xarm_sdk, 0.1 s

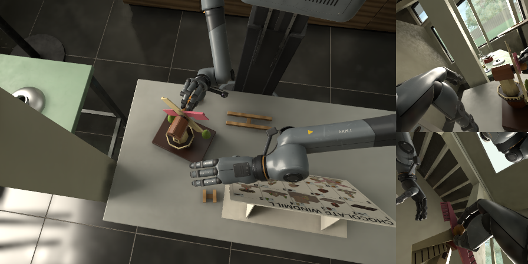R 339 -222 177, 98 -19 5, -5 0 100, 25, tips 17 25 124, 25 66 125, 6 65 124, -14 43 56. L 511 -96 213, 4 -46 -89, -41 80 -43, 96, tips 17 13 122, 29 -106 123, 6 -107 125, -18 -107 121. Base. Camera 647 -84 957, -29 -10 -95, -27 96 -2
right.set_servo_cartesian([339.3, -221.8, 176.9, 87.1, -0.7, 79.1])
right.set_gripper_position(217)
right.move_thumb(16.6, 24.9, 123.5)
right.move_index(25.3, 66.4, 125.1)
right.move_middle(5.6, 65.5, 124.4)
right.move_ring(-13.6, 43.0, 56.2)
left.set_servo_cartesian([511.1, -95.8, 213.4, -154.0, -9.3, -157.4])
left.set_gripper_position(850)
left.move_thumb(16.9, 12.7, 121.9)
left.move_index(29.1, -106.0, 123.5)
left.move_middle(5.6, -107.0, 124.6)
left.move_ring(-18.0, -107.0, 121.0)
base.move(0.0, 0.0, 0.0)

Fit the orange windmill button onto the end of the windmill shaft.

right.set_servo_cartesian([339.7, -221.9, 176.9, 87.1, -0.7, 79.1])
right.set_gripper_position(328)
right.move_thumb(16.7, 16.9, 123.5)
right.move_index(26.3, 75.4, 125.1)
right.move_middle(5.6, 74.5, 124.4)
right.move_ring(-13.6, 42.0, 59.2)
left.set_servo_cartesian([511.2, -95.8, 213.3, -154.0, -9.3, -157.4])
left.move_middle(5.6, -106.9, 124.6)
base.move(-0.1, -0.1, 0.0)
